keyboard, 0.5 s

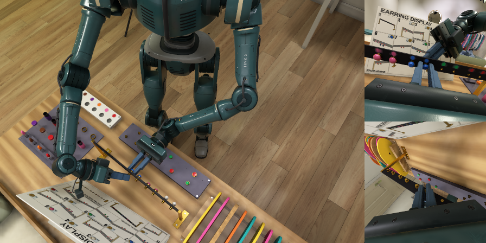R -224 919 288, 76 65 3, -59 67 45, 6. L -197 922 317, -62 0 -78, -78 0 62, 15. Base. Camera 1037, -2 88 48, 100 3 0

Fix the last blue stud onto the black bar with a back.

R> d3 w3 L> x15
